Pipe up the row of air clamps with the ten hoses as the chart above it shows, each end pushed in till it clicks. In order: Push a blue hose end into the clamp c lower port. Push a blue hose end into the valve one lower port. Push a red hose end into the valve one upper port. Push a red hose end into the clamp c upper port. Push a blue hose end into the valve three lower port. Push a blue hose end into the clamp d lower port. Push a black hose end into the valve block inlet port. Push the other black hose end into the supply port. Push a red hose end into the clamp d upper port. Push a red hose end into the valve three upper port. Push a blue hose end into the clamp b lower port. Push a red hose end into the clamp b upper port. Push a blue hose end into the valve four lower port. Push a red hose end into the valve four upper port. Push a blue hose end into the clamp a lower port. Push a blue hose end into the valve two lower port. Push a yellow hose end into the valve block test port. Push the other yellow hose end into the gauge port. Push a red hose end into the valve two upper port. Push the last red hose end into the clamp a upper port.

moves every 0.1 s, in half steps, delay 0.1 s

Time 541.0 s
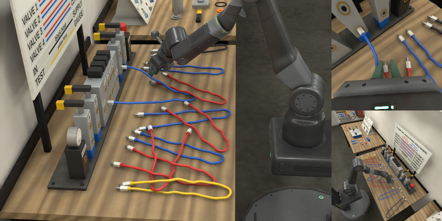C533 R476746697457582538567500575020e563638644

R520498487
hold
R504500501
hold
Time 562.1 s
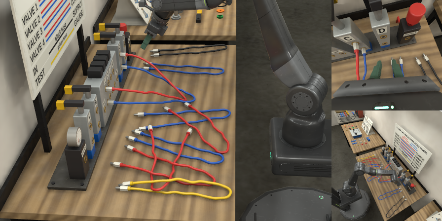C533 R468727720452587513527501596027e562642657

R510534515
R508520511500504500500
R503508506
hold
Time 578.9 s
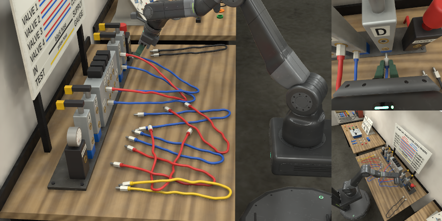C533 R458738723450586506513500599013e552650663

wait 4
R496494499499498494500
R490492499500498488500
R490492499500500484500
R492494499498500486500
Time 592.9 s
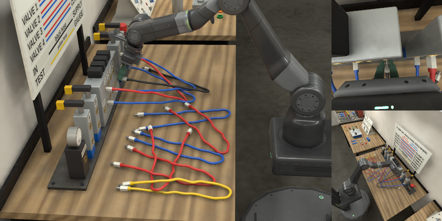C533 R444738679459591506513500599013e547648643

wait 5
R486500500
R484500500
hold
hold
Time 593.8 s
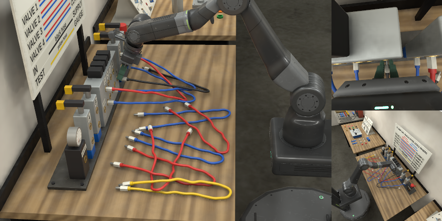C533 R444738679459591505512500599013e547648643

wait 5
R494500499
R505498495
R527498494
R548496496
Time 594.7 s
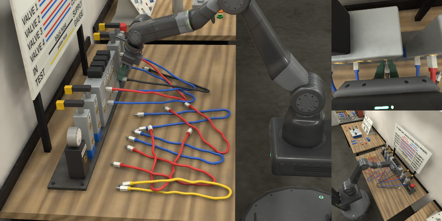C533 R445738679457590505512500599013e548647643

R554478499500502500500
R550460499500504500500
R543434508500508502500
R535414521500510502500
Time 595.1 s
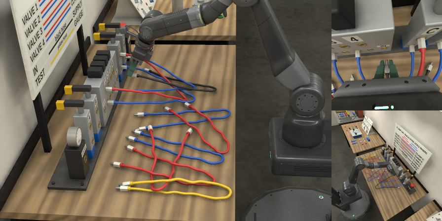C533 R456730679456590507515500599013e560640641

R534412540500514502500
R534426556500520502500
R531454577500526502500
R524484592502526502500
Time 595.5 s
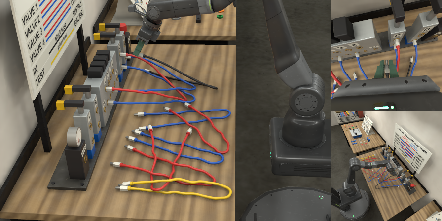C533 R463715691456589513529500596013e568636643

R518522588502524500500
R514548571500520500500
R506572542500514498500
R498584518500508498500
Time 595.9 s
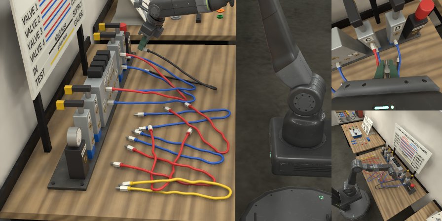C533 R465724707459589519543500590013e563639649

R495588507
R493582505500504500500
R492576503
R492570501
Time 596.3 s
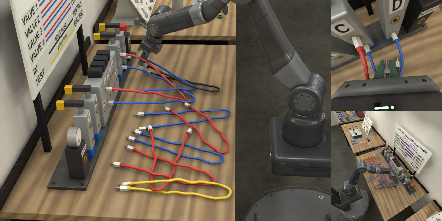C533 R463742708460589520545500589013e555645652

R496556501500500500500
R500538500
R502526498
R502522498
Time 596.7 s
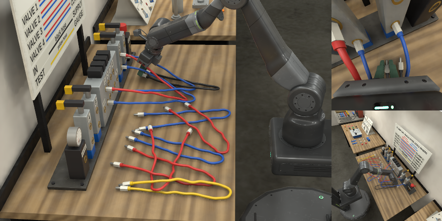C533 R462752708460589520546500589013e550648654

R504516497
R506512497500500498515
R506512497499500496514
hold
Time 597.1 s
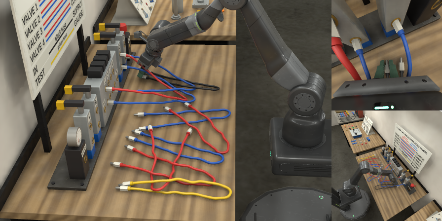C533 R462752708459589520545501589013e550648654

hold
hold
hold
hold
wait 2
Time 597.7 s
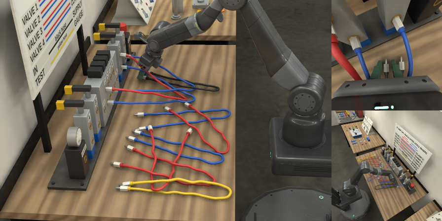C533 R463754708460590520545501589027e550649654

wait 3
R509502495
R518502487
R522502487
R521502489
R513500492
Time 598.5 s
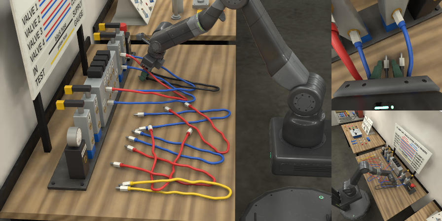C533 R466754706460590520545500589027e552647653

hold
hold
R502500500502500500473
hold
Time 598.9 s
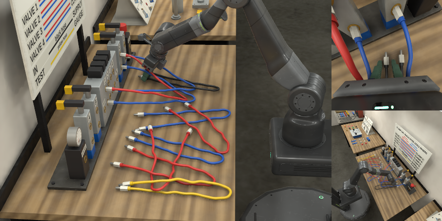C533 R467754706460590520545500589027e552646652

hold
hold
R502498500
R502488500
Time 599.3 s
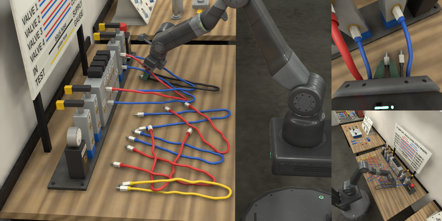C533 R467754706460589521545500589014e552646652

R502474500
R502458500
R500452500
R502460498
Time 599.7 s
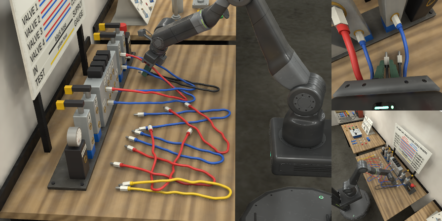C533 R467748706460589521545499589014e554645652

R502472498
R502482498
R502490500
hold
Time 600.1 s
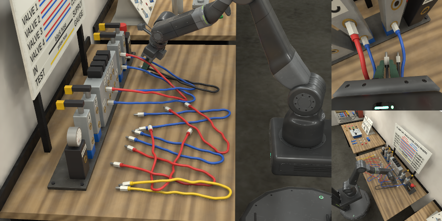C533 R467743705460589521545499589014e557643650

hold
hold
R502486500500500502500
R502472500501496504500
R504450497503494506500
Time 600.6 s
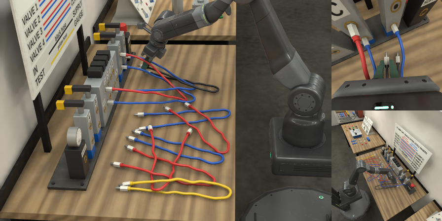C533 R467740706459589520544500590014e559642650

R505434495503492506500
R505420489503486508500
R502412482503482510500
R492416457503480510500
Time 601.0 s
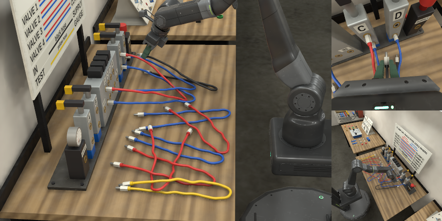C533 R468724704452586518536500593014e568637647

R483430432503476508500
R478456410503474504500
R477484404500476502500
R476526414497482496500
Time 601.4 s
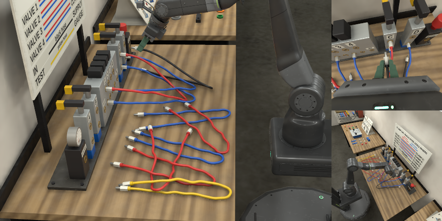C533 R463714686446584511519499598013e573634641

R479560436497486490500
R487584463496492486500
R492588485498498484500
R483574496498500486500
